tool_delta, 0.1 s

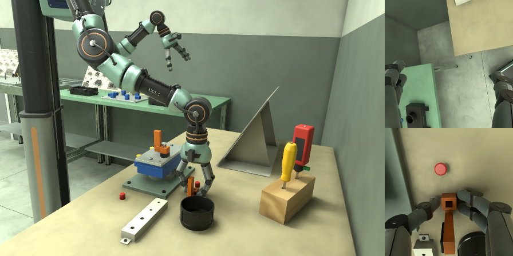R 23 398 729, 0 100 0, 93 0 -38, 26, tips 0 -22 146, 12 21 147, -12 21 146. L -64 79 1448, 47 88 6, -53 33 -78, 126, tips 0 76 145, 12 -74 147, -12 -74 147. Base. Camera 418, 1 28 96, 100 -5 0

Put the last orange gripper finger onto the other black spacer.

R500500500500500500491t500506500i500494499m500495500 L500500500t500500500
